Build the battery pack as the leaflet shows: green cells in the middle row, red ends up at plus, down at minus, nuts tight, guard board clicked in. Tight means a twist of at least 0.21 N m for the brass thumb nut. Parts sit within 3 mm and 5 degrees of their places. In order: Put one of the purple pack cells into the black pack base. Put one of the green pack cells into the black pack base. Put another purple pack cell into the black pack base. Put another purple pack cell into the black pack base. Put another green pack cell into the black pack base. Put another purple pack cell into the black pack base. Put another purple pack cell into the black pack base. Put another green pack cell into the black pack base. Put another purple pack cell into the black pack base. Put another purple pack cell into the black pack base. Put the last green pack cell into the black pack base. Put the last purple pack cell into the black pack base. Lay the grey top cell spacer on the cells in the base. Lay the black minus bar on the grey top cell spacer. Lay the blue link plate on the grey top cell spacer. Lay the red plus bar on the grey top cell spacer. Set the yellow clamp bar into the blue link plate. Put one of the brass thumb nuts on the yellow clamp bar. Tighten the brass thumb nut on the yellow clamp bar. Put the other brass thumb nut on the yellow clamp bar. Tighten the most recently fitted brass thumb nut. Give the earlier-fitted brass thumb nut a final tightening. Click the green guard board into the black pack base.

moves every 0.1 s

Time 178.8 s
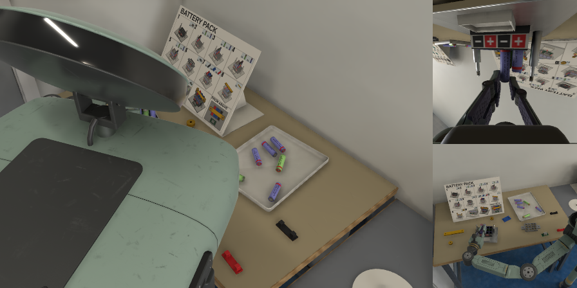C541 R436706528598509517483502598016e395702429

hold
hold
R500503501
R500505501
R500507500
R500506500500500500515
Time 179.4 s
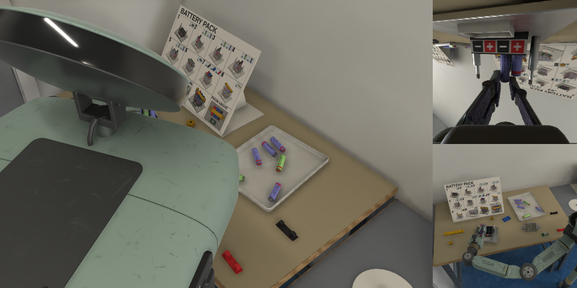C541 R436708528598509517483502598016e395702429

R500504500500500499506
hold
hold
R500499500
R500496500
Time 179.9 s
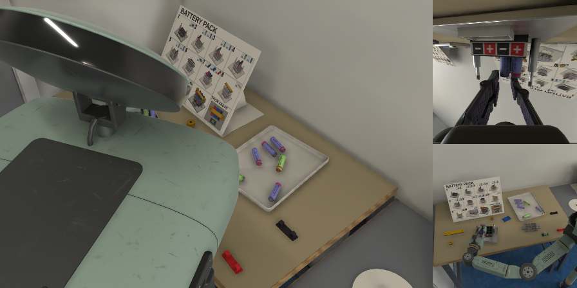C541 R436709528598508517483502598023e395703430

R501490500500500501500
R505480499502500503500
R511473496505500506500
R525477489510501512500
R538487481515502519505e483485479
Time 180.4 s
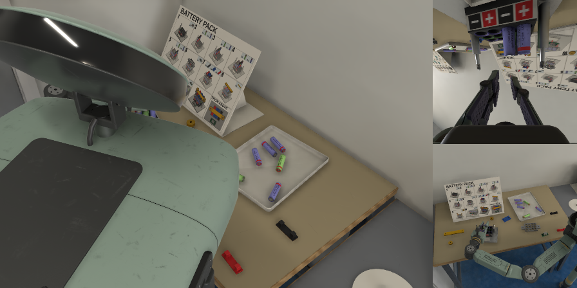C541 R447698524596523518485486598023e390697424

R548495477519505525500
R553500475521507528500
R558502474522510529500
R558502473521512529497
R555502473519514529500
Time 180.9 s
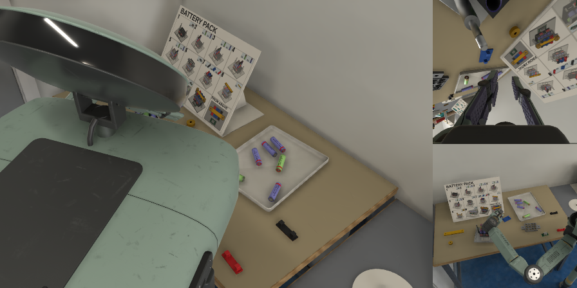C541 R476699511576563518521451585025e386680423

R554503473517516529500e507447521
R556502473515519529500e517441531
R557500473513520529500
R558501473511521529500
R556504474509522528500
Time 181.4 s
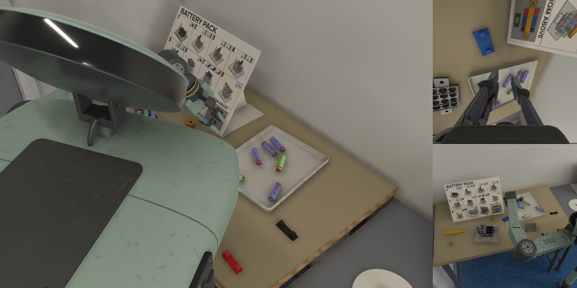C541 R504700498543589514569458559025e398654439

R556510474507524528500
R554517475505524527500e573479550
R551525476502524525500e577494547
R544532478500521522500e574499536
R530530484500515515500
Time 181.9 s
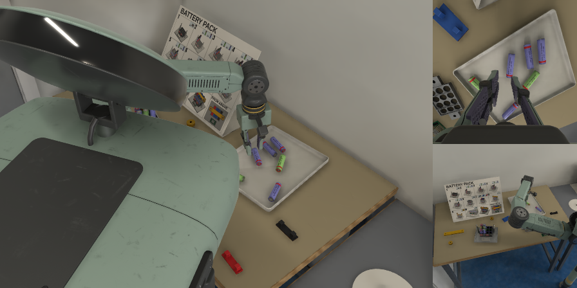C541 R530712486504600509597494522025e436643463

R519525489500509509500
R508517495500504504500
R504510498
hold
hold
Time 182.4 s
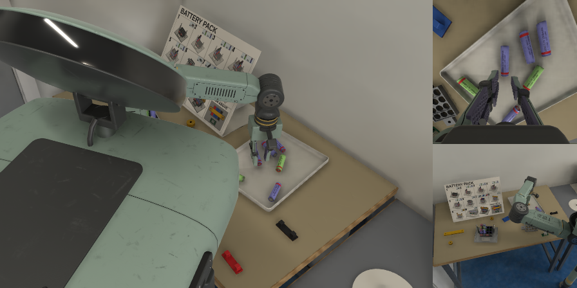C541 R534719484499600509599500516025e446645467

hold
R500504501
R500507501
R499511501
R499513501
R500512501
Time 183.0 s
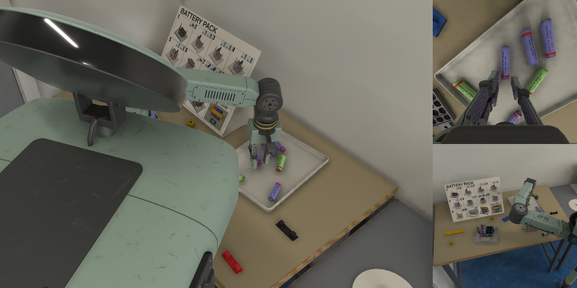C541 R533724484499600509599500516025e446648468

R501509501500501500500
hold
hold
R500500500500500500475
hold
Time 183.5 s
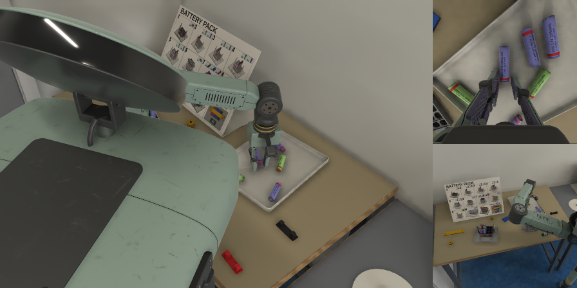C541 R534725485499600509599500515024e446648468

hold
hold
hold
hold
R500499500
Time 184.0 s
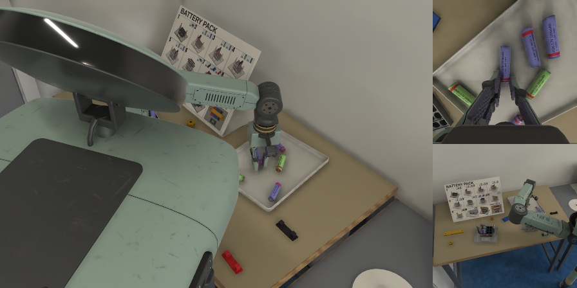C541 R534725485499600509599500515016e446648468

R500494500
R500488499
R500481499
R500478500
R500480500
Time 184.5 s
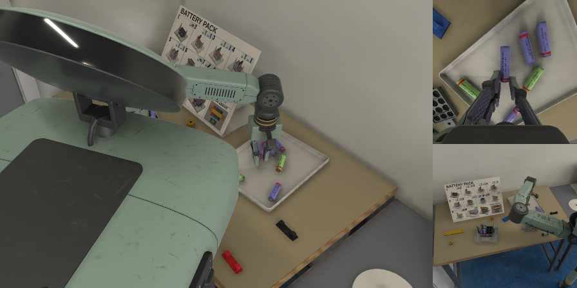C541 R533718484499600509599500515016e445645467

R500486500
R500492500
hold
hold
hold
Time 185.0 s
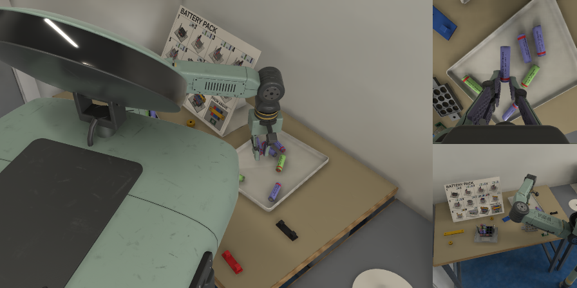C541 R533714484499600509599500515016e445643467

R499495501500499499500
R496488503500497498500
R485476508500493492500
R473468515499487485500
R458471522496481477500
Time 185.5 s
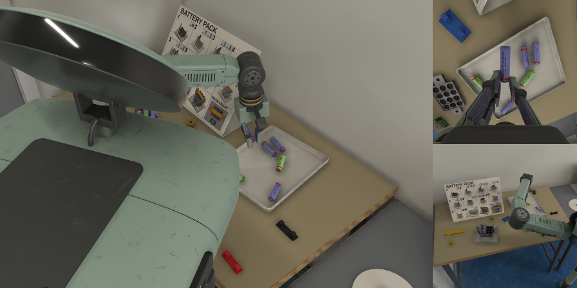C541 R525703489514599509594484529016e433642462

R448481527493476472500
R444491530491474469500
R443496531488475468500
R444499530485477469500
R443499532482478469500
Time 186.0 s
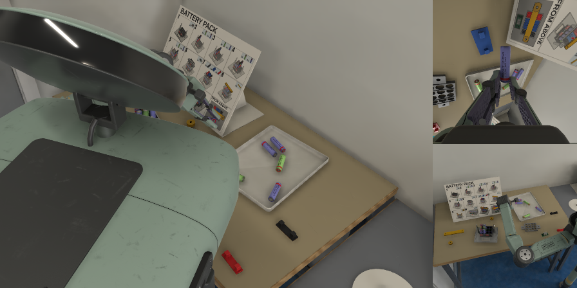C541 R495699504563578507551453572016e396668439

R444499530480481470500
R442498529478482470500
R441498529476485470500
R442498530475488470500
R444499531473491471500
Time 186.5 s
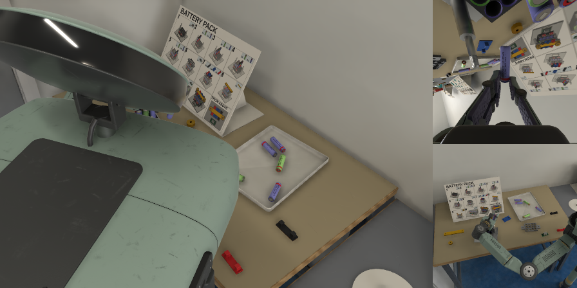C541 R463698520594534505503476597016e392694429

R450499528475495474500
R463499521481497481500
R478500514487499488500e511499514
R491505506494500495500
R498510502
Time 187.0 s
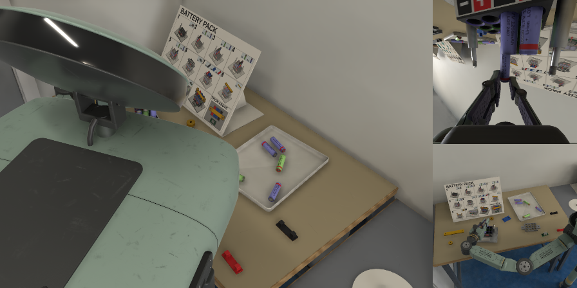C541 R448699528600509503496501600016e398698436

R501511501500500500500
R501509500
R501505500
R501502500
hold
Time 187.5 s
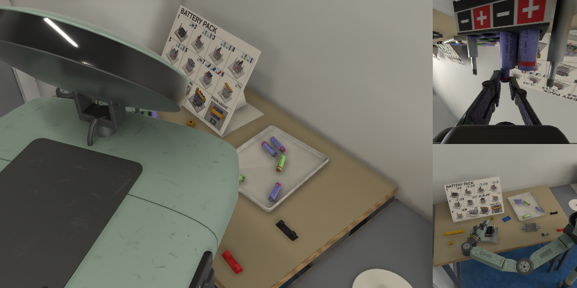C541 R448702528600509503497501600016e399700437

hold
R500502500499500500500
R500504500
R500507500
R500507499
R500506499
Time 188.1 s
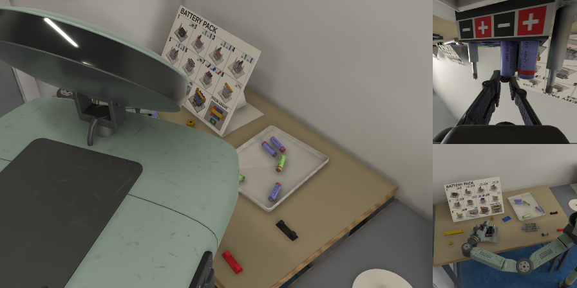C541 R448705528600509503497502600016e399701437

R500504499
R500503500
hold
hold
hold
R499502500
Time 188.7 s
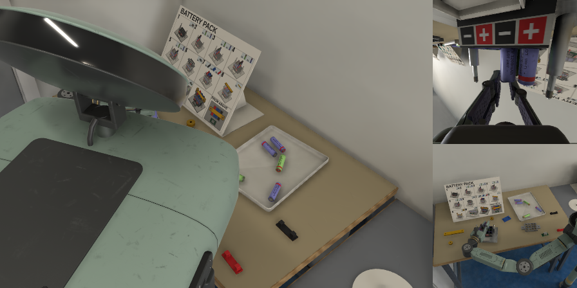C541 R448706528600509503497502600016e400702436

R499505500
R499507500
R499507500500500500515
R499505500500500500506
hold
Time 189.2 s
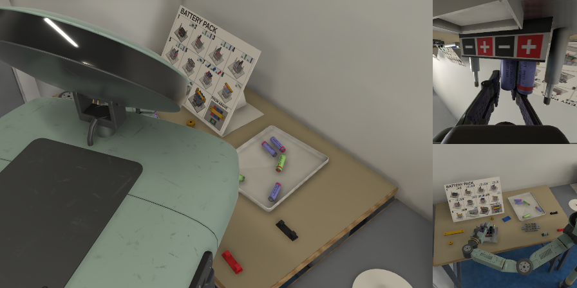C541 R448709528600508503496502600022e400703437

hold
R501499500
R500495501
R501489500
R505481497502500502500
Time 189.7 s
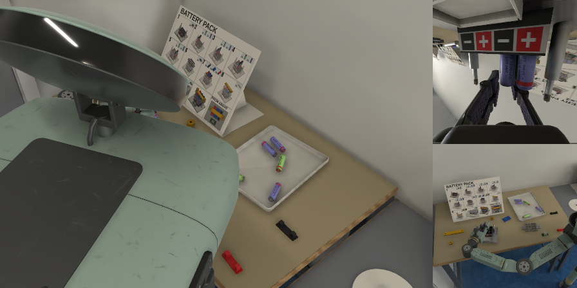C541 R448707528600509503497502600023e400702437

R512476494507501505500
R526482486515502511500
R540491478523503517505e483492481
R550497473528506522500e484488482
R553500471530509524500e488483490
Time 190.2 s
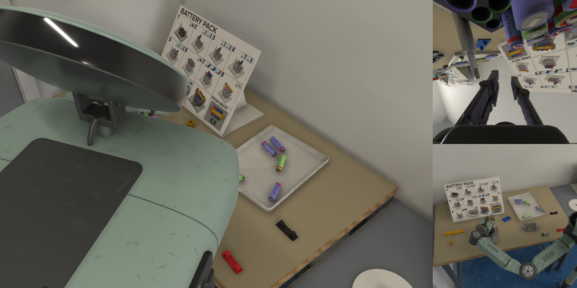C541 R464699520595532504505472596027e393697429

R556502470530512525500
R555502470529515525497
R558501468528518526500
R557501469526520525500
R557501470523522526500
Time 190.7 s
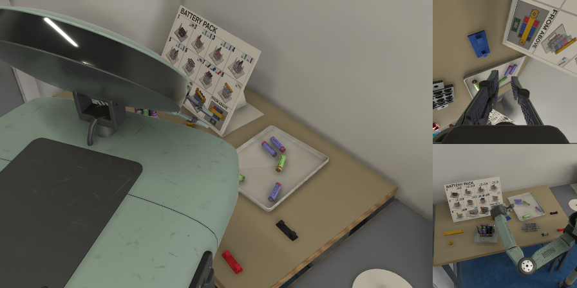C541 R495700504572569507551441563025e393681434

R556501471521524526500
R556501471518526525500e543443543
R558502470517528526500e556445545
R556506470514528526500e569452543
R554512471511528525500
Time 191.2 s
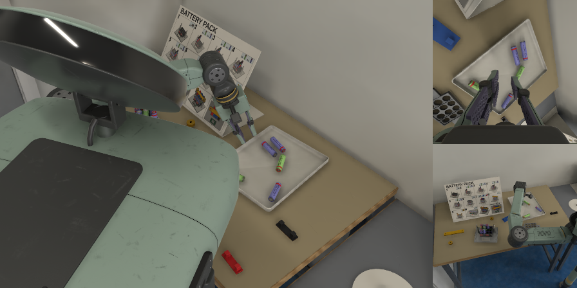C541 R525702488534594508593465509025e418653458

R551521473508528524500
R545528475505526522500
R534531481503519516500
R521528488501512509500
R508519495500505504500
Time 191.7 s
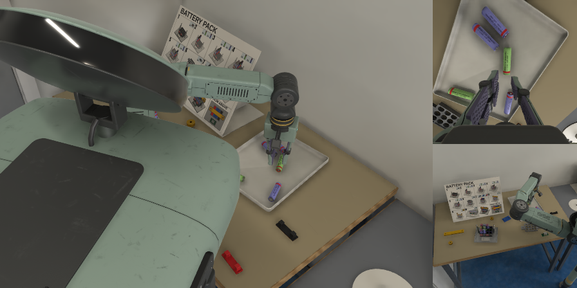C541 R546715478504600508595499468025e454647470

R502511498
R500504500
hold
hold
R500504501
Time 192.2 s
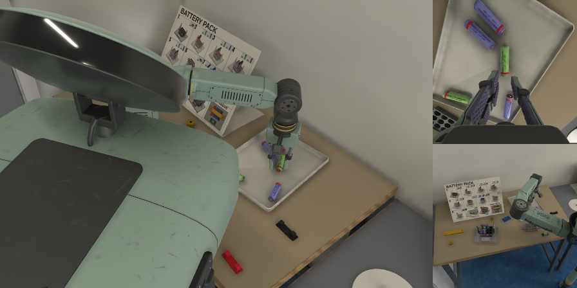C541 R547718477503600508594500467025e455649470

R500508502
R500512502
R500513501
R500512500
R500508500
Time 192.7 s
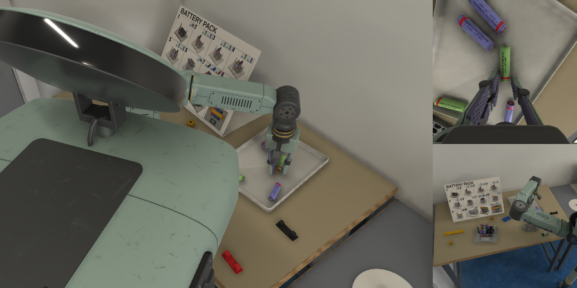C541 R547724478503600508595500467025e455651471

R500504500
hold
hold
R501500500500500500475
hold
R500500500
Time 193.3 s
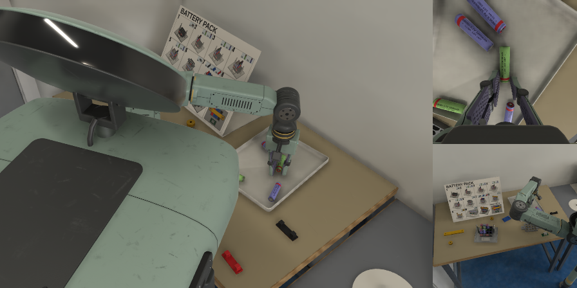C541 R547725478503600508595500467019e456652471

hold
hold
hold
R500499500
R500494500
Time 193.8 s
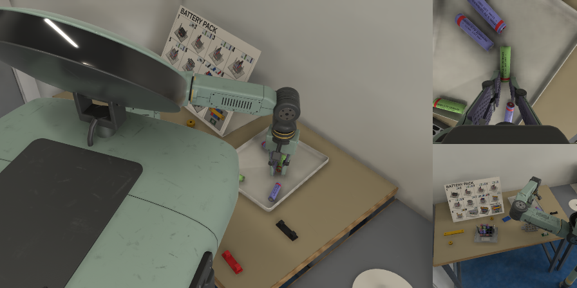C541 R547725478503600508595500467016e456652471

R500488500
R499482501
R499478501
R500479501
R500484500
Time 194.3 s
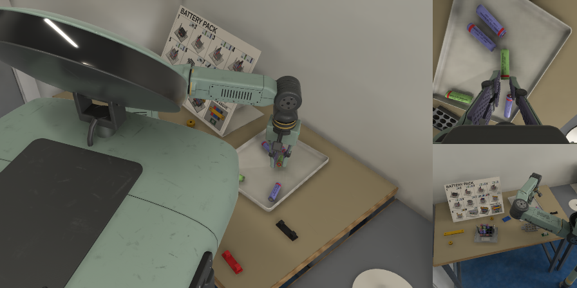C541 R547716478503600508595500467018e455648470

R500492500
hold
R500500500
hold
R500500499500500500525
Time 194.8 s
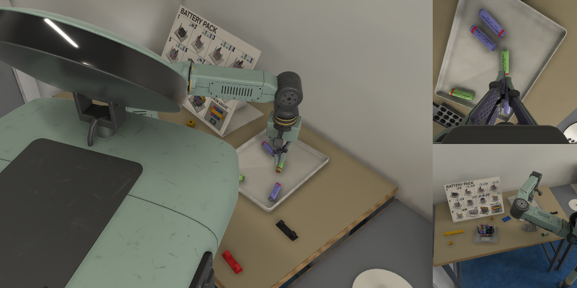C541 R547714478503600508595500467000e455647470

hold
R499500499
hold
R500499499
hold
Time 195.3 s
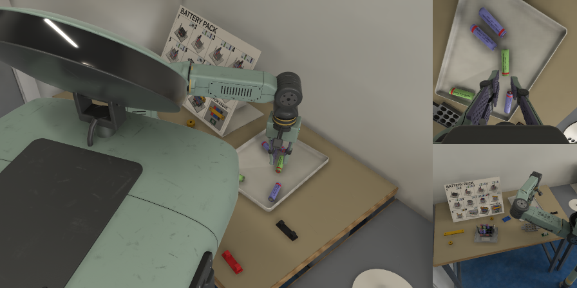C541 R546714477503600508595500467025e455646470

hold
hold
R500503499
R500506499
R499509498
R499510498500499500500
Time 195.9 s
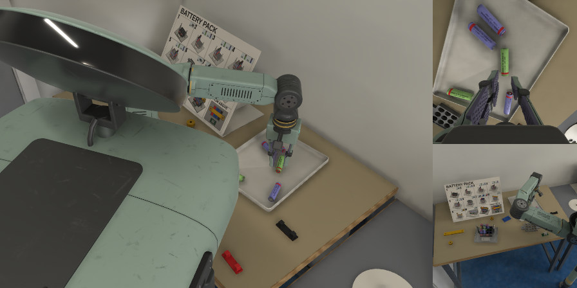C541 R546716477503600508595500467025e455647470

R499509498
R499507498
hold
hold
hold
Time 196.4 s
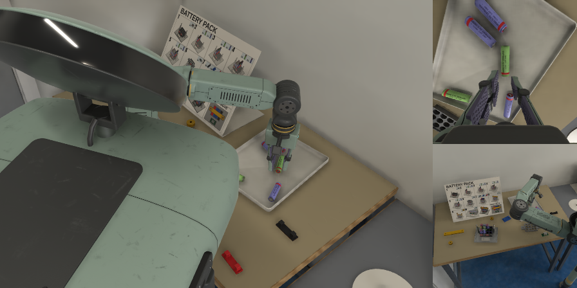C541 R546719476503600508595500468025e454649470

R501504501
R501508501
R501511501
R501512501
R500511501
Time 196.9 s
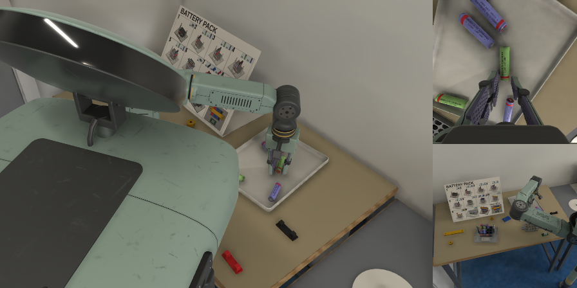C541 R546723477503600508595500468025e455651471

R500509500
R500505500
hold
hold
R500500500500500500475
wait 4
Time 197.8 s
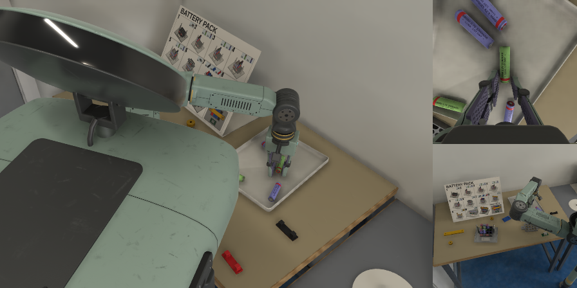C541 R546725477503600508595500468021e455652471

hold
hold
hold
hold
hold
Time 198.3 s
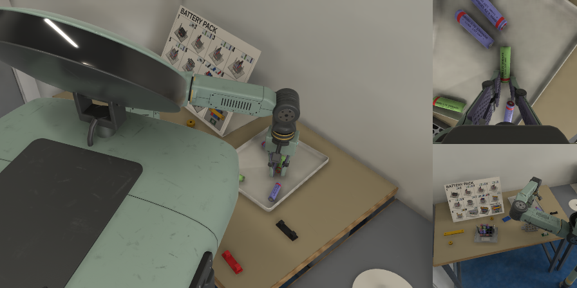C541 R546725477503600508595500468016e455652471

R500497500
R500491500
R500485500
R500480500
R500479500
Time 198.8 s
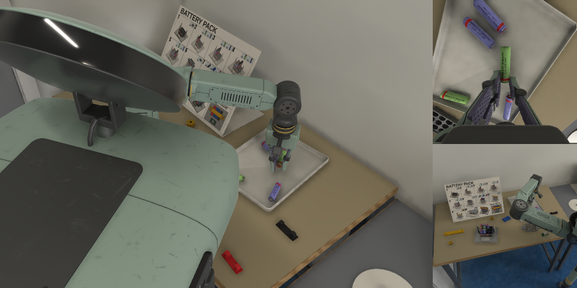C541 R547718477503600508595500468016e455649470

R500482500
R499488500
R499495501
R500499501
hold
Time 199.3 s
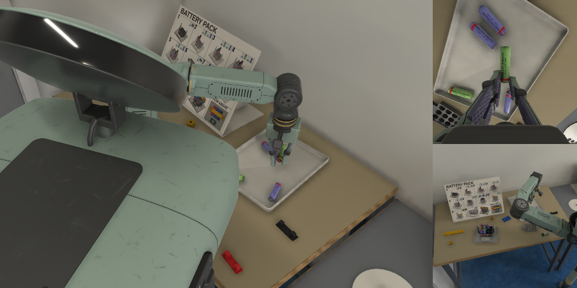C541 R546714477503600508595500468016e455647470

hold
R499496500501499499500
R496490502500498498500
R487478507500493494500
R475466512499486489500
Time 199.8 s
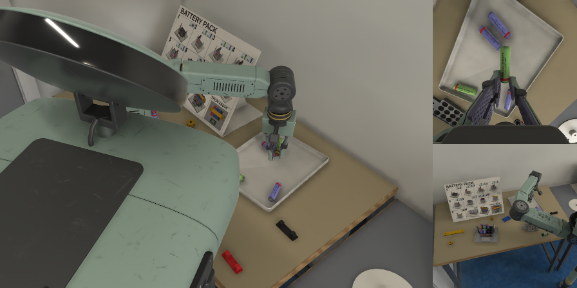C541 R543708479508599509597494476016e450645468

R462459518498479482500
R453456523496474478500
R446455526492472475500
R445457526490472474500
R444468527487472474500
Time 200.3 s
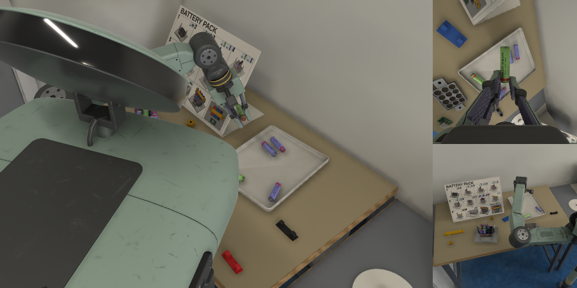C541 R516684491545589511585454525016e411650451

R444480528485473474500
R444490529482475473500
R444495529480476473500
R445498529478478474500
R445500528477481475500
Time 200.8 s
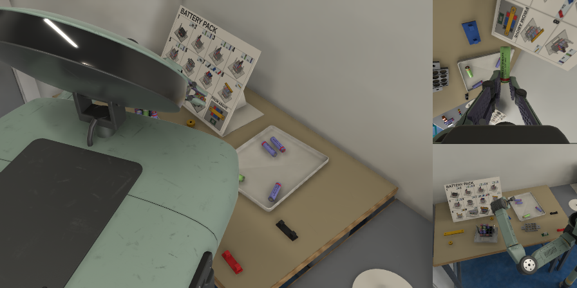C541 R486680506578562511535442574016e391676432

R443500529475483474500e492538480
R442499529474485474500e497530487
R443504528472488474500e503527496
R444511528472490474500e507526502
R451520525474493477500
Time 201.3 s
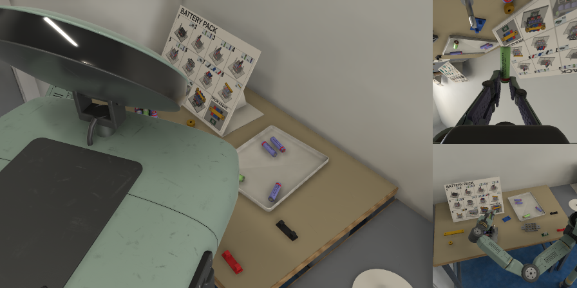C541 R455683520597523511494480598016e390693427

R458526520477496481500
R471531514483498487500
R485532507491500493500
R496530503
R500528501499500500500
